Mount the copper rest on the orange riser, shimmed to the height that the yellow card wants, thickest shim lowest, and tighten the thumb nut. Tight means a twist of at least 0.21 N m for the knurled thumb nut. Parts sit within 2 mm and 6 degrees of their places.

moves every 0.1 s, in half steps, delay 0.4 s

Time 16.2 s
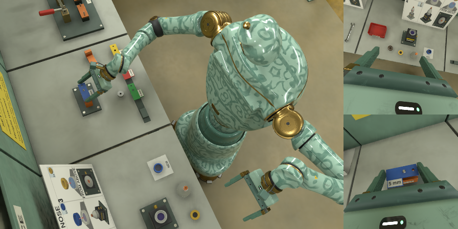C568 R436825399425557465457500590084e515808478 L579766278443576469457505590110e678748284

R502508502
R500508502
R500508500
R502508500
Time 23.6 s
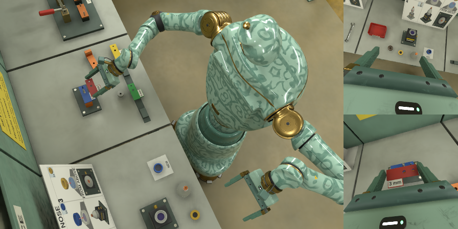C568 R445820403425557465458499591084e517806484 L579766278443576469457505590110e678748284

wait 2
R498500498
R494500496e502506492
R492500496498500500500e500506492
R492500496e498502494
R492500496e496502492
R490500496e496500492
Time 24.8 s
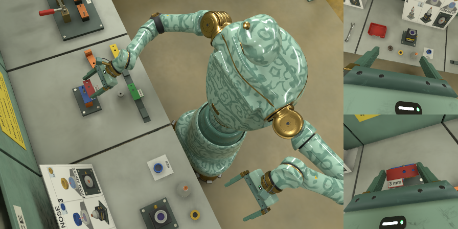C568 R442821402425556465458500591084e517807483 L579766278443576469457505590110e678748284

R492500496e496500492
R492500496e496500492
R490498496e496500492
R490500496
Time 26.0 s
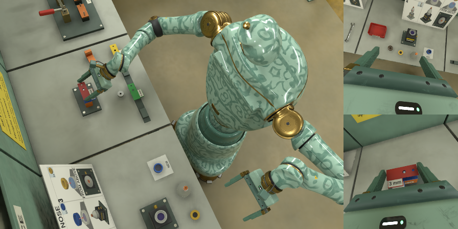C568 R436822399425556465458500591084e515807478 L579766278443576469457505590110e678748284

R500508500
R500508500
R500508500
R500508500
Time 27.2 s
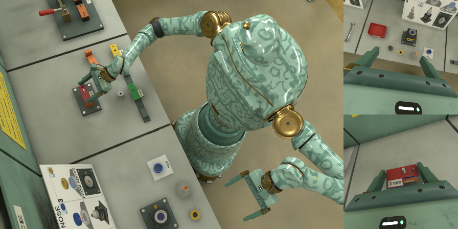C568 R437828399425556465458500591084e516809478 L579766278443576469457505590110e678748284

hold
R500504500500500496516
R500500500
hold
hold
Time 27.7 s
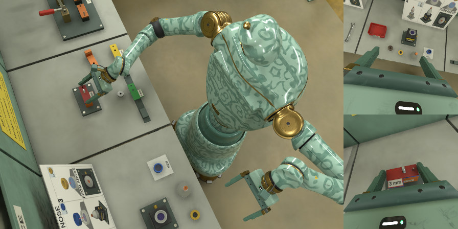C568 R437829399425556465458499591084e516809478 L579766278443576469457505590110e678748284

R500498502
hold
hold
hold
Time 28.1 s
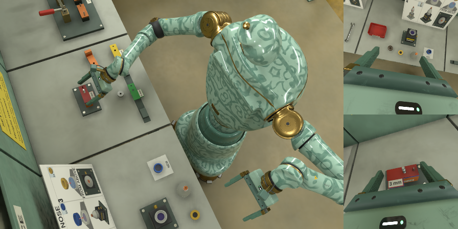C568 R437829399425557465458500591100e516809478 L579766278443576469457505590110e678748284

R508484508492506490500
R512472518482514478500
R509474526469526461500
R505478530459536445490e492490494
R503480532457542437500
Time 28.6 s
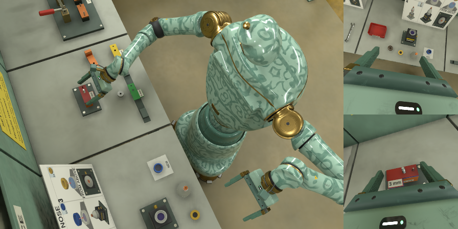C568 R437829399426558465458501591100e516809478 L579766278443576469457505590110e678748284

R503482534459546435468
R503480534463550435500
R503478536468552433485
R503482538474552433500
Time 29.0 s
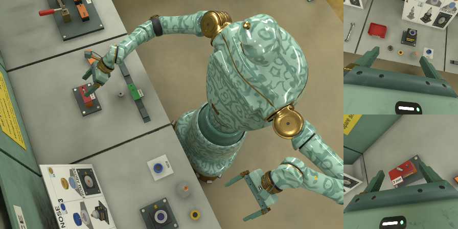C568 R438823405439570464486535592090e515807479 L579766278443576469457505590110e678748284

R501486540481554434500
R501496542489558434500
R501504546497562436500
R499508550507566440500
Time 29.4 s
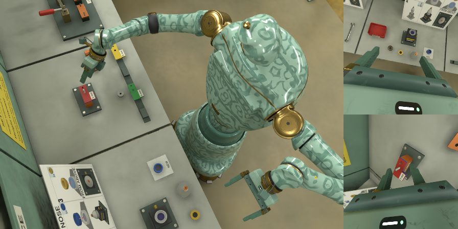C568 R439819413463585461543552574048e510801478 L579766278443576469457505590110e678748284

R499510552515568444500
R497512554519572452500
R495512554521574460500
R493510554521578474500
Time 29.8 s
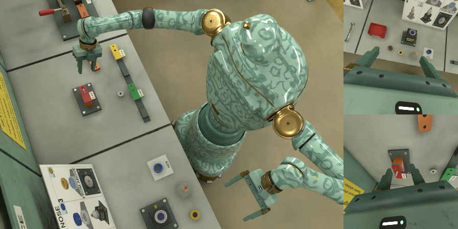C568 R439819423490593465589524538048e505792477 L579766278443576469457505590110e678748284

R491510556524584485500
R489512558526586495500
R487516560526584499500
R485528564522572502500
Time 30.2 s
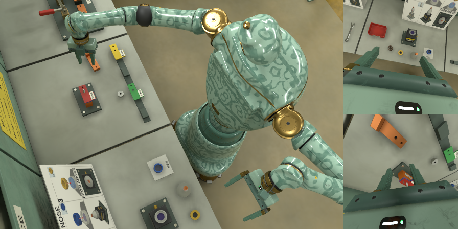C568 R438822435508597478598489483048e500783474 L579766278443576469457505590110e678748284

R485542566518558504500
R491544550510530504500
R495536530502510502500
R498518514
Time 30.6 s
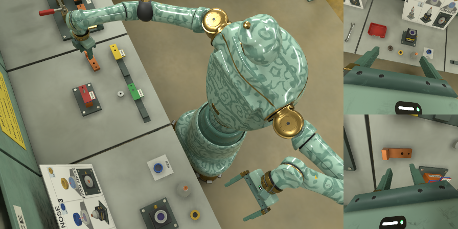C568 R436825448502600494568494427048e501780478 L579766278443576469457505590110e678748284

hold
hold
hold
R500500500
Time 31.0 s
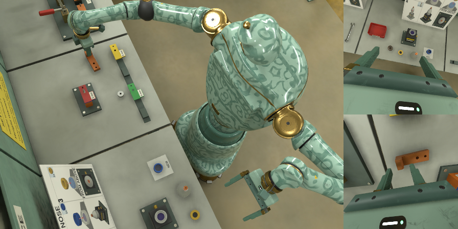C568 R434834458500600500551500414048e503782481 L579766278443576469457505590110e678748284

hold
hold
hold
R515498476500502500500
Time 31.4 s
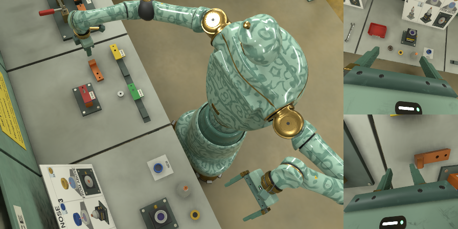C568 R434834458500600500551500414048e503782481 L579766278443576469457505590110e678748284

R529500453502504500500
R531500451
R525500459500504500500
R516500478500502500500
hold
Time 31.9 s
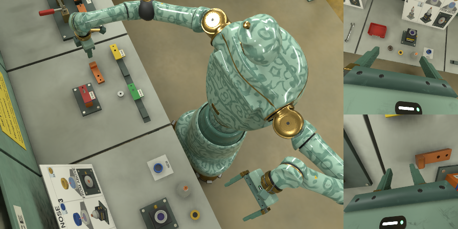C568 R436834454500600500551501414048e503782481 L579766278443576469457505590110e678748284

hold
R500500500
hold
hold
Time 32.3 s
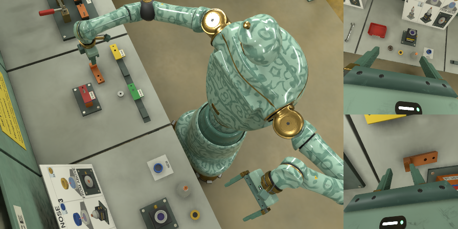C568 R441834447499600501549502413048e504784482 L579766278443576469457505590110e678748284

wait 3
R506502484
R511508470500500500497
R510522478500500498507
R504534490
R502532496500500500497
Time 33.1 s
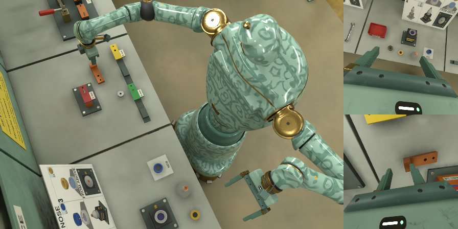C568 R441834447499600501549501413048e504784482 L579766278443576469457505590110e678748284

R502524500
hold
R500502502
hold
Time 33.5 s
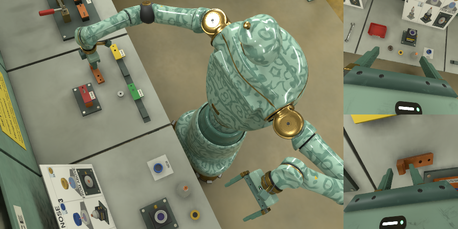C568 R442839442500600501549501413045e503786479 L579766278443576469457505590110e678748284

R500500500500500500466
R500498500
hold
hold
